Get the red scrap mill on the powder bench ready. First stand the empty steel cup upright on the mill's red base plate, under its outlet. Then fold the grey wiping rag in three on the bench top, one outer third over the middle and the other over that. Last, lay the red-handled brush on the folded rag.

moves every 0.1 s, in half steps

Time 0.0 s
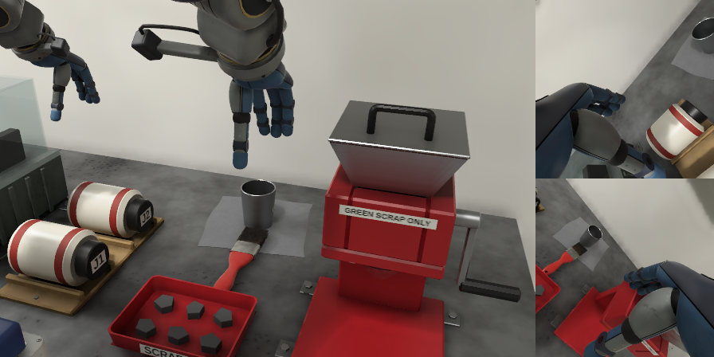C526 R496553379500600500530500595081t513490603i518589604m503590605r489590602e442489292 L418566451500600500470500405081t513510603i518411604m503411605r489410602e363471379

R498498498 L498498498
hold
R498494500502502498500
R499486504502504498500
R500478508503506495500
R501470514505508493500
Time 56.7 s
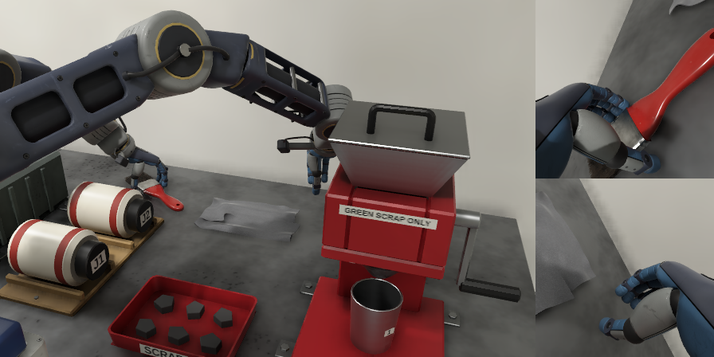C526 R524614473500600500499500600032t512517604i518561605m504562605r490562602e466534404 L428641519500600500426500433065t513500605i518423605m503422605r490423602e385549440

Lt500496500i500505500m500505500r500505500
Lt500496500i500505500m500505500r500505500
Lt500496500i500504500m500505500r500505500
Lt500496500i500505500m500505500r500505500
Lt500496500i500505500m500505500r500505500
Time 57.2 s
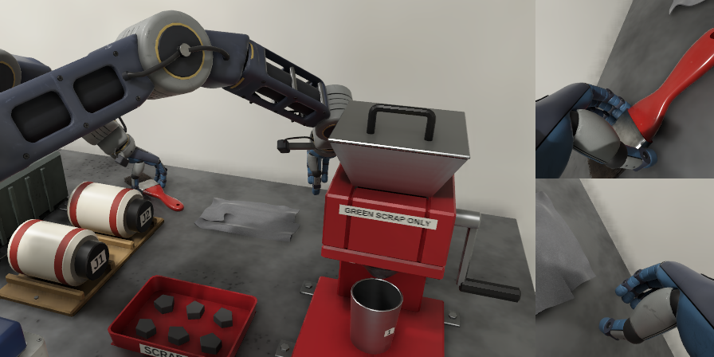C526 R524614473500600500499500600032t512517604i518561605m504562605r490562602e466534404 L428641519500600500426500433052t513494605i518430605m503429605r490430602e385549440

Lt500496500i500505500m500505500r500505500
Lt500496500i500502500m500505500r500505500
Lt500501500i500499500m500505500r500502500
Lt500499500i500501500m500501500r499500500
Lt500486499i500507499m500503499r500501500
Lt501474496i500514498m500505498r500503500
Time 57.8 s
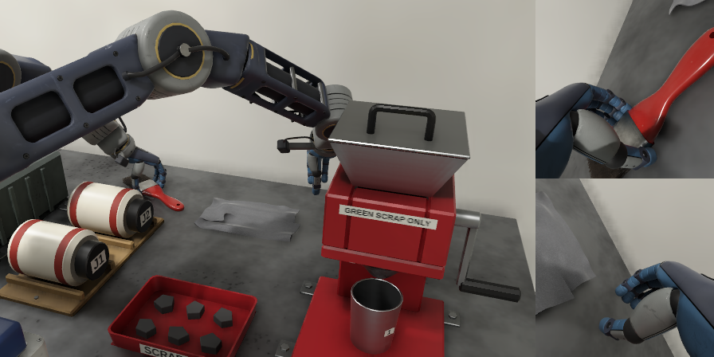C526 R524614473500600500499500600032t512517604i518561605m504562605r490562602e466534404 L428641519500600500426500433047t513493605i518433605m503433605r489434602e385549440

Lt502468494i500517497m500508498r501504499
L500494498r500505499
L500486498t501469493i499519497m501511498
L500470498
L500454498
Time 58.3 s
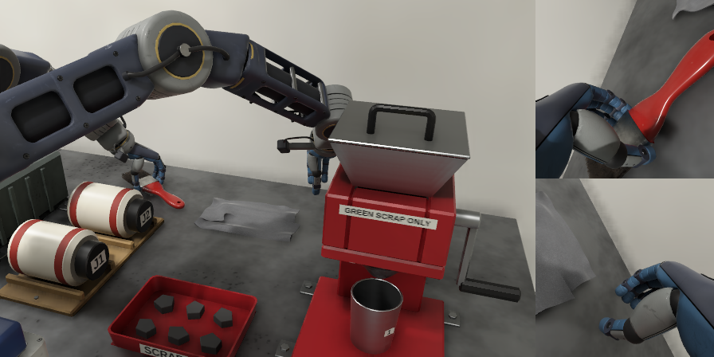C526 R524614473500600500499500600032t512517604i518561605m504562605r490562602e466534404 L428637519500600500426500433045t513492605i517434606m503434605r489434602e385547439

L509444494502498498500i500518496
L523446492504496497500
L542460488505492493500
L564476484506488491500
L581490474508484488500
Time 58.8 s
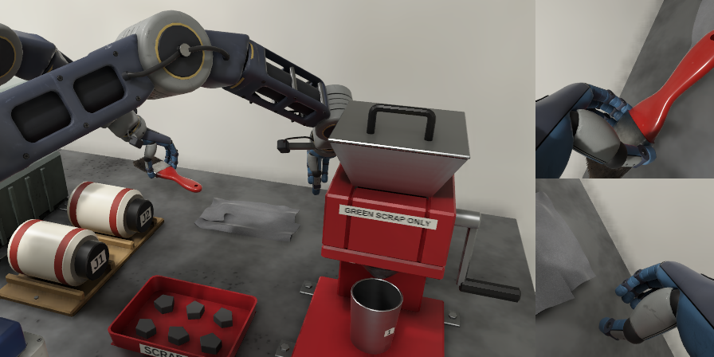C526 R524614473500600500499500600032t512517604i518561605m504562605r490562602e466534404 L437627517505600504430506429045t513492605i518434606m504434605r489434602e390538435

L589496467510482486500
L588502461508480486500
L585502455506478489500e518504486
L581504446504478491500e511504492
L575500443502478491500e519504484
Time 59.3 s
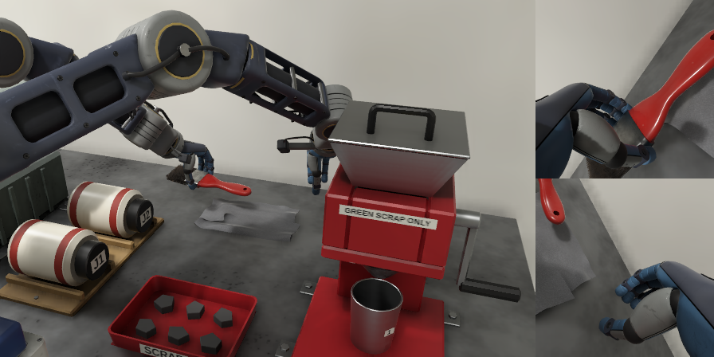C526 R524614473500600500499500600032t512517604i518561605m504562605r490562602e466534404 L463628505515598512449518416045t513492605i518434606m504434605r489435602e397538430

L566504432499476494500
L559502426497476496500
L554502418494478501500
L547502416493478503500
L540504409493478503500
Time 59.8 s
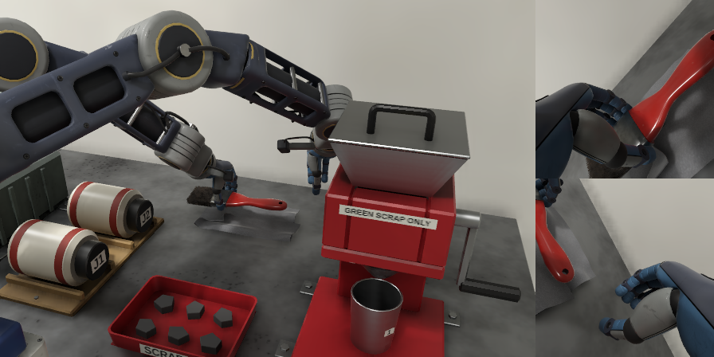C526 R525614473500600500499500600032t512517604i518561605m504562605r490562602e466534404 L479629484512599511468514406045t513492605i518434606m504434605r489435602e407538420

L535502404491480506500
L528500403490482510500
L520500404488482512500
L514502414488486510500
R498498498 L509506431491490508500
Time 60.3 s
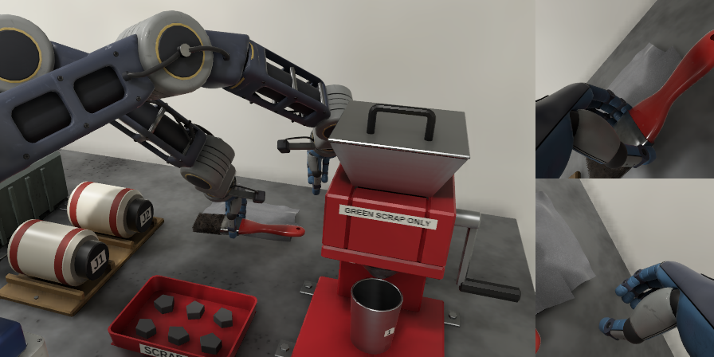C526 R525614473500600500499500600032t512517604i518561605m504562605r490562602e466534404 L485631459503600502483503402045t513492605i518434606m504434605r489435602e415536410

L505512454495494507500
L501520475497496505500
L500524488
L499526494
L498524498e503526507
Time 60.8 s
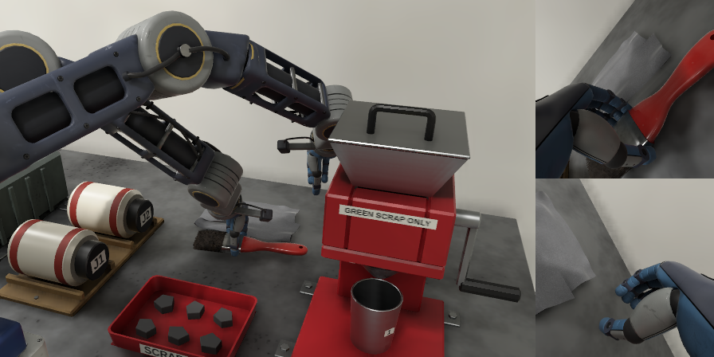C526 R525614473500600500499500600032t512517604i518561605m504562605r490562602e466535404 L486637454500600500485500401045t513492605i518434606m504434605r489435602e418540407

L498524500
L498516500
L498510498
hold
L498500498
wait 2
Lt500477496i499512498m500507499r501503500
Lt500493500i500504500m500502500r500501500
Lt500501500i500499500m500499500r500499500
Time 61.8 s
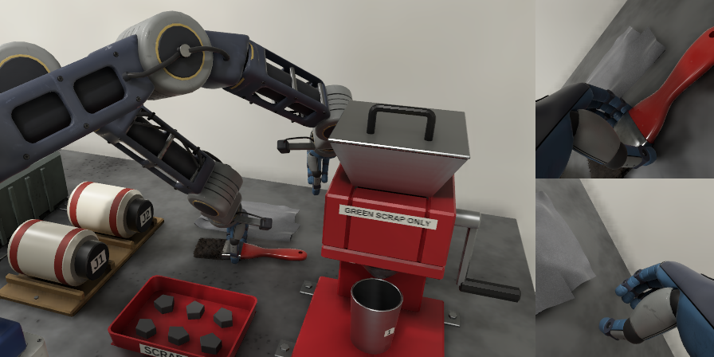C526 R524614473500600500499500600032t512517604i518561605m504562605r490562602e466535404 L486641454500600500485500401047t513493605i518434606m504434605r489434602e419544408

Lt500503500i500497500m500496500r500496500
L498500498t500504500i500494500m500493500r500494500
Lt500505500i500491500m500490500r500492500
Lt499502500i500491500m500491500
Lt499499500i500493500m500493500
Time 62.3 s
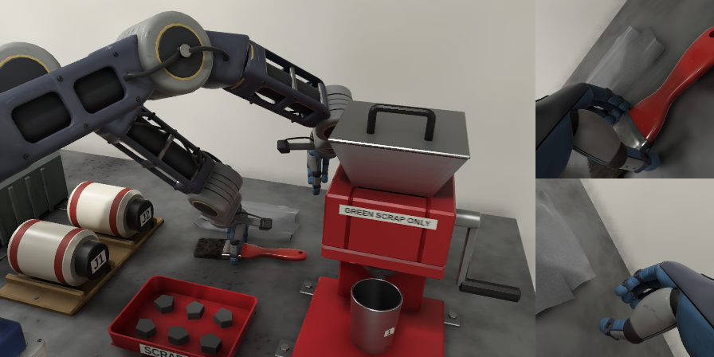C526 R525614473500600500499500600032t512517604i518561605m504562605r490562602e466535404 L486641454500600500485500401061t513498605i518424606m504425605r489426602e419544408

L498498498i500499500m500495500
L498492498m500499500
L498482500t500491500i500506500m500504500
L497468505500502500500t501484499i499509500m500508499
R498498500 L496460511502504500500t501481499i499511500m500508500
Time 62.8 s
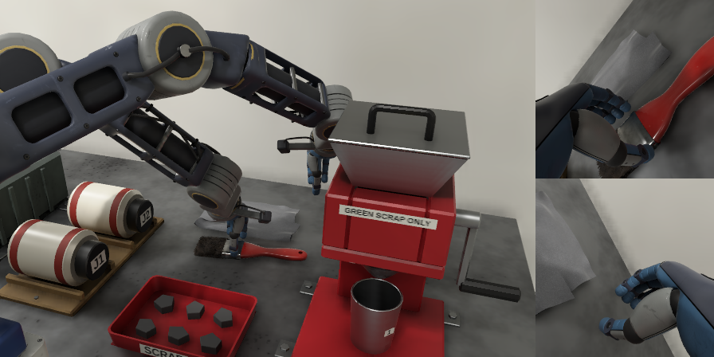C526 R525614473500600500499500600032t512517604i518561605m504562605r490562602e466535404 L485637455500600500484500401045t513486605i517430606m504428605r489425602e418541408

R493504505 L493462528506508499500t500506500i500498500m500499501
R487510515500502500500 L488470545510512498500m500496501
R475522531500506500500 L485482562514518497500
R468532545500508500500 L481494573516522497500
R460542557500508500500 L481504573516520497500
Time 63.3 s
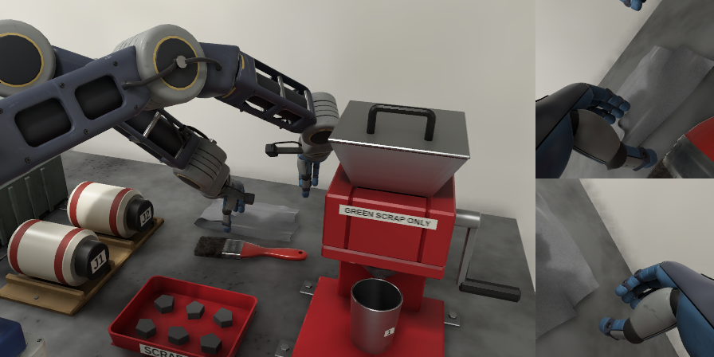C526 R519620481500600500504500600032t512517604i518561605m504562605r490562602e464539408 L482632471502599512470512405057t513495605i518426606m504426606r489425602e414537412

R457548561502510500500 L485508562513518495500
R461552552502508500500 L488514545509514496500
R471552540500506500500 L492518530506508499500e495526515
R480552524500504500500 L494520513504504499500e500526510
R488550510 L495520507e501522504
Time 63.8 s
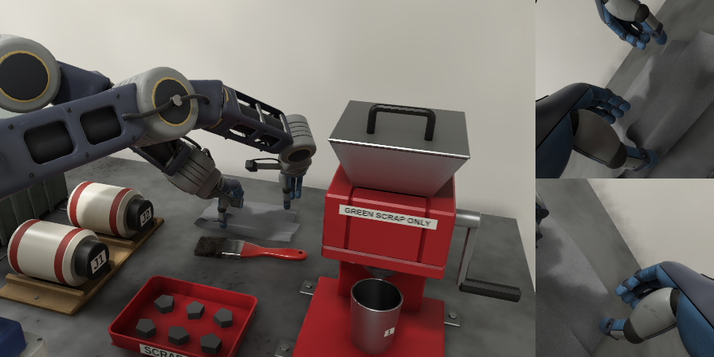C526 R512634492500600500509500600032t512517604i518561605m504562605r490562602e459554414 L480636481505598518462518409057t513495605i518426606m504425606r489425602e413543416

R494540503 L497516505e497518505
R498528500 L494508509
R500518498 L491502518
R500508498 L486498525
R497504496 L483496530
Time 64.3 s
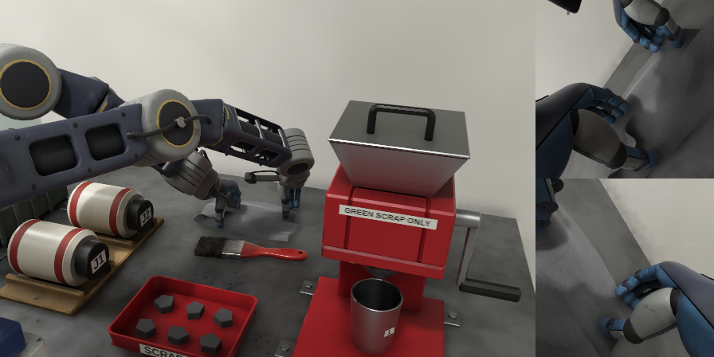C526 R511641493500600500509500600031t512517604i518561605m504561605r490562602e460562413 L478639486506598518462519409057t513495605i518426606m504425606r489425602e412546418

Rt500501500m499500500 L484494534500502500500
L485492538500504502500
L485490538496506503500
Ri500501501 L484490534493506503500
Rm500500501 L486490525487506505500
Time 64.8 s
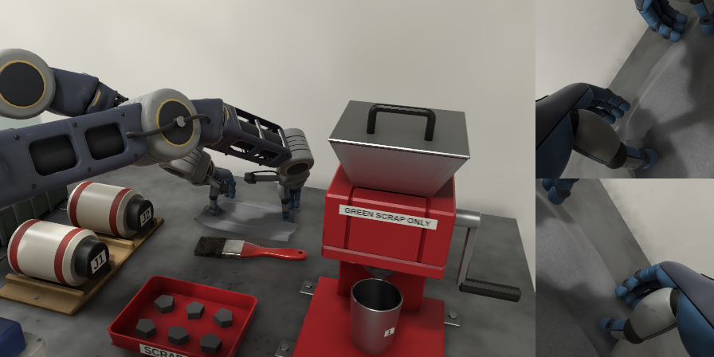C526 R511641493500600500510500600031t512517604i518561605m503561605r490562602e460562413 L475637495504599513457514411057t513495605i518426606m504425606r489425602e406549425

L490492512481506506500
R499504496t501501500 L493496503479506508500
L495506497481504508500
L495512495487502505500
Ri500502500 L495516495492502502500
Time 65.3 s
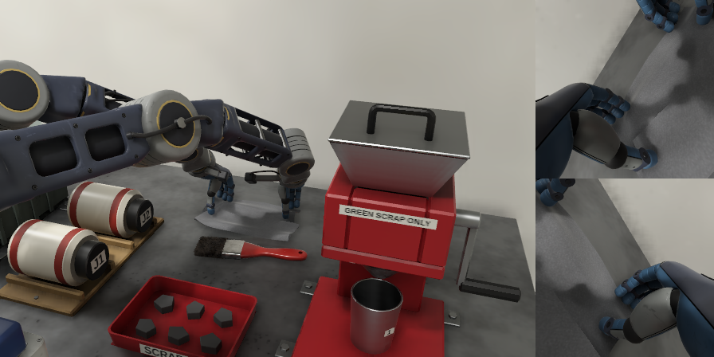C526 R511641493500600501509499600030t513518604i518560606m503561605r490562602e460562413 L473639496498600497454497411057t513495605i518426606m504425606r489425602e400557431

L497516496
L499512496
R497504493m501501500 L499506494
R496504491 L496506491i500499500
R496504489498496500500 L495506483498496502500
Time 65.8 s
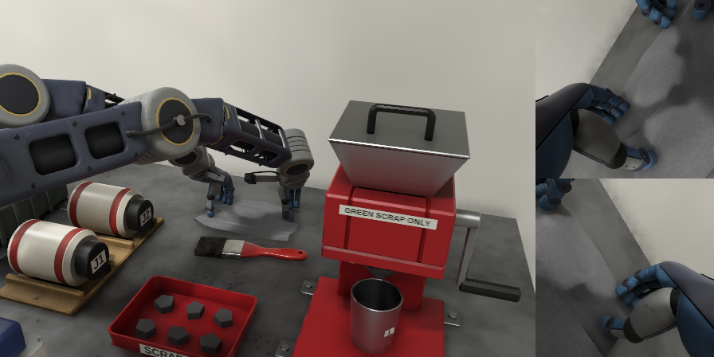C526 R511641493500600500509499600031t513519604i518562605m504561605r490562602e460561413 L473640495499600497454497411058t513495605i518425606m503425605r489425602e400559431

R493504483498494500500t500499501 L493506473498492502500
R492504477500492500500 L489506463498492500500
R491504473500492500500i500499500 L486506460498490500500t500499500i500499500r500504500
R491504473498492500500t499498500m499500500 L486506460498490502500t500495500i500502500m500502500
R492504477498492500500i500499500 L489506463498492502500t500492500i500504500m500503500
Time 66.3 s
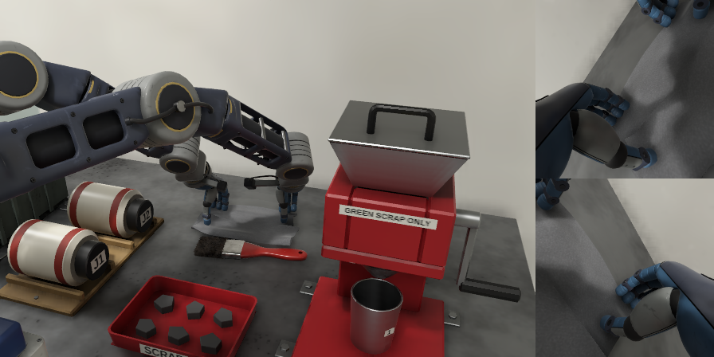C526 R510641488500600500502500600030t512520605i518562606m504561605r490562602e460555413 L471641487499600497462497408056t513493605i518425606m503425605r489429602e402549428

R492504481500492500500t500496500i500499500e511490494 L490506471498494500500
R495504487e513494491 L492506481498494500500i500504500m500503500r500503500
R498504490i500499500e504500497 L493504487i500504500m500504501r500504500
Rt500497500i500499500e502504500 L494498491502500500500r500504500
R497504494 L495488495506500499500t500501500i500503500m500503500r500503500
